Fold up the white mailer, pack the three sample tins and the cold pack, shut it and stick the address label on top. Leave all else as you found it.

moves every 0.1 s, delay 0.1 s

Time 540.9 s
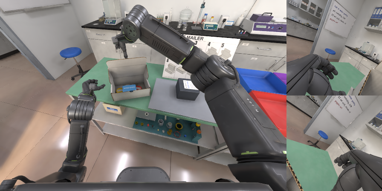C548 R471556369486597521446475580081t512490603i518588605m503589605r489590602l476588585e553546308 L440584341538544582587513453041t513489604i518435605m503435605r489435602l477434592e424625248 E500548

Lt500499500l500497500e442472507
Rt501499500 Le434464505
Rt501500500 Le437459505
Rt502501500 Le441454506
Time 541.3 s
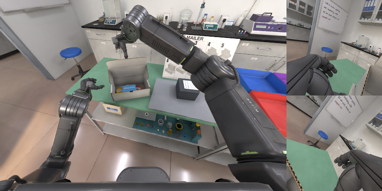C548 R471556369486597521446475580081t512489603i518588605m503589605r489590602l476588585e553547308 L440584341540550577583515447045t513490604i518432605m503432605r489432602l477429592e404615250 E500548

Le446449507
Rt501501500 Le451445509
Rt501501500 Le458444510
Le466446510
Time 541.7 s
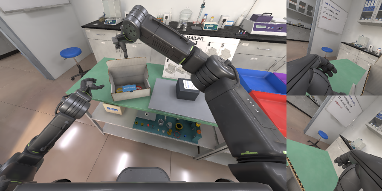C548 R471556369486597521446475580081t513491603i518588605m503589605r489590602l476588585e553547308 L440584341540550577583515447045t513490604i518432605m503431605r489432602l477429592e391602252 E500548

Rt501501500 Le473449509
Rt501501500 L499499499498503502500t500502500i500498500m500498500r500498500l500498500e478452506
L498499500494507506500
Rt500501500 L497499502491511509500t500503500i500497500m500497500r500497500l500498500e486467498
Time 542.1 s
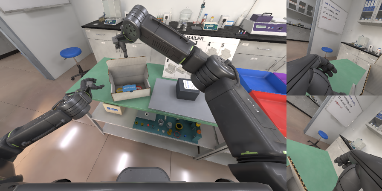C548 R471556369486597521446475580081t514494603i518588605m503589605r489590602l476588585e553546308 L440584341540550577583515446046t513490604i518432605m503431605r489431602l477429592e381585255 E500548

L498499504489513511500
L499500507489514511500t500503500i500497500m501498500r500497500l500498500
L500501509489514511500
L500501512489514511500t500503500i500497500m500498500r500497500l501500500
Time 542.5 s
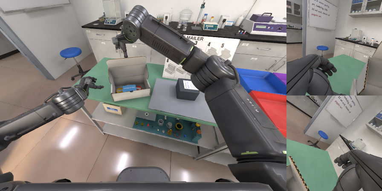C548 R471557369486597521446475580081t513495603i518588605m503589605r489590602l476588585e553547308 L439585342543563565573517434052t513493604i518429605m503428605r489428602l477426592e377576255 E500548

L501501514488514512500m500498500l500499500
L501501516488514512500t500503500i500498500m500497500r500497500l500497499
L502502517488514512500t500502500
L502503517488513511500t500502500i500498500m500498500r500498500l500498499
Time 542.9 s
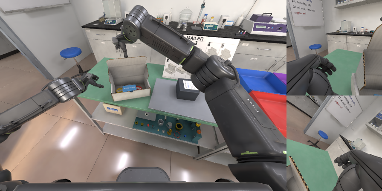C548 R471557369486597521446475580081t513495603i518588605m503589605r489590602l476588585e553547308 L439586347543578546558516420058t513496604i518426605m504425605r489425602l477424591e378574260 E500548

L503503516488513511500
L504503515488512511500m500499500
L505502514489513512500e513494526
L508502514489513512500e513490527
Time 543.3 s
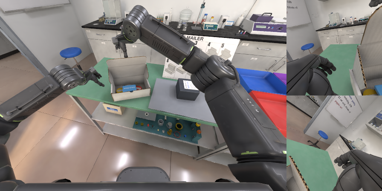C548 R471557368486597521446475580081t513495603i518588605m503589605r489590602l476588585e553547307 L439588352538588528543510410061t513497605i518424605m504424605r489423602l477425592e382573268 E500548

L510502513489513512500e514486527
L513504513489513511500e516485528
L518508513490512510500e517486528
L520512511493509507500e516488524
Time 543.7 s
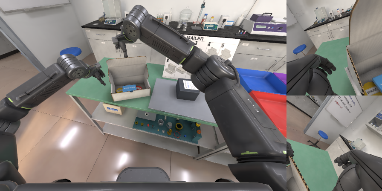C548 R471557368486597521446475580081t513495603i518588605m503589605r489590602l476588585e553547307 L442590356530595513530503405061t513497605i518424605m504424605r489423602l477425592e385570274 E500548

L519513508496505504500e512490517
L515511504
hold
hold
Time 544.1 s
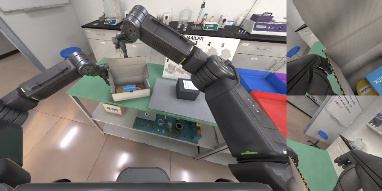C548 R471557368486597521446475580081t513496603i518588605m503589605r489590602l476588585e553547307 L448595359524597504522498402061t513497605i518424605m504424605r489423602l477425592e390566281 E500548

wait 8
Li500499500
hold
hold
Rt501499500
hold
hold
hold
hold
hold
Li500500499
hold
hold
Li500500501
Li500500501
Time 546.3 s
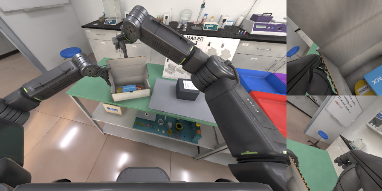C548 R471557368486597521446475580080t513496604i518588605m503589605r489590602l476588585e553547307 L448595359524597504522498402061t513498604i518423605m504424605r489423602l477425592e390566281 E500548

hold
Rt502498500
hold
hold
hold
hold
Rt501498499
hold
hold
Rt501499500
hold
hold
hold
Rt500499500
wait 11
Rt500498499
hold
hold
Rt500499500
hold
L501499498
L502499495500499500500e499496500
L503499491500497500500
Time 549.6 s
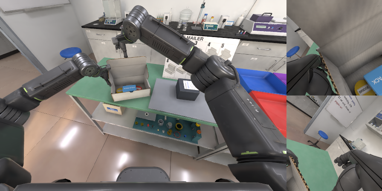C548 R471557368486597521446475580081t514496604i518588605m503589605r489590602l476588585e553547307 L448595359524597504522498403061t513498604i518423606m504424605r489423602l477425592e390566281 E500548

L504499488500496501500e496492498
L504500486500496501500
L504501488e497493498
L504504490500498500500
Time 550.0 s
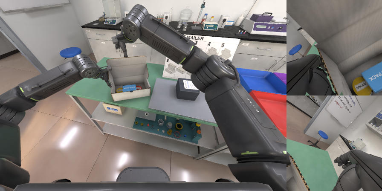C548 R471556368486597521446475580080t514496604i518588605m503589605r489590602l476588585e553546307 L449595355523597505527499404061t513498604i517423606m504424605r489423602l477425592e388563280 E500548

L504504494
L503503496500499500500
hold
hold
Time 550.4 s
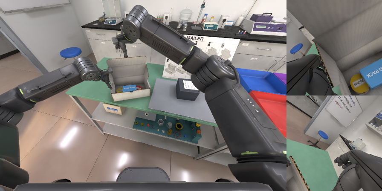C548 R471557368486597521446475580081t513496604i518588605m503589605r489590602l476588585e553547307 L450596354524597506528499404062t513498604i517423605m504424605r489423602l477425591e388563280 E500548

Li501502500
L501499499
hold
hold
hold
hold
Li500502500
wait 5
Li501501500
hold
hold
hold
Rt501499500
hold
hold
hold
Li500501501
hold
hold
hold
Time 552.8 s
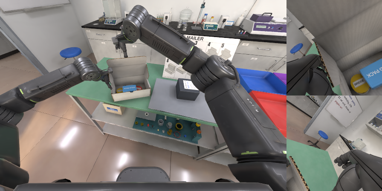C548 R471557368486597521446475580081t513495604i518588605m503589605r489590602l476588585e553547307 L450596354523597506528499404061t513498604i517424605m504424605r489423602l477424591e388563280 E500548

hold
Li500501500
hold
Li500501499
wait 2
Li501500500
L501500499
L500504499
L500507499
L500509499
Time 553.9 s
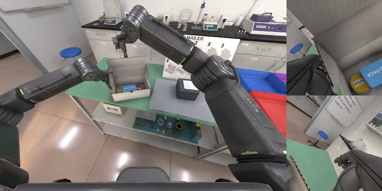C548 R471557368486597521446475580081t513495604i518588605m503589605r489590602l476588585e553547307 L450597354524597506528499404061t513498604i518424605m504424605r489423602l477424591e388563280 E500548

Rt502499500 L501509499
L501510499
hold
Rt502498499 Lt499500500i499500500
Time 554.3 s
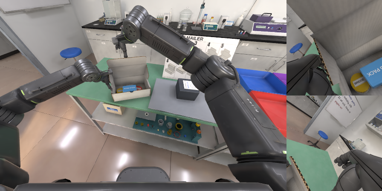C548 R471557369486597521446474580080t514496604i518588605m503589605r489590602l476588585e553547308 L449598355524597505528498404062t514498604i518424605m504424605r489423602l477424591e388564280 E500548

L502510499
Lt498500500
Li499499501
L502509499t498499501
Li499499501
hold
Li499499500
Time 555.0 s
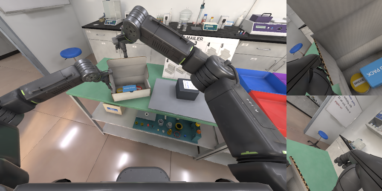C548 R471557369486597521446474580080t514496603i518588605m503589605r489590602l476588585e553547308 L449598355524597506528499404061t513498605i518424606m504424605r489423602l477423591e388564280 E500548

Lt499499500i499498500
Lt500496500i500499500m500501500
Rt501498500 L501509499
hold
Li500501500
hold
hold
hold
Rt500499500
Lt499497500i499500500
hold
Lt499498500
hold
Lm500499500
L501509499
Lt499499500
hold
Rt500498499
hold
hold
hold
hold
hold
hold
hold
hold
hold
hold
Rt499498500
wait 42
L501510499500500499500
Rt500499500 L501510499500500497500
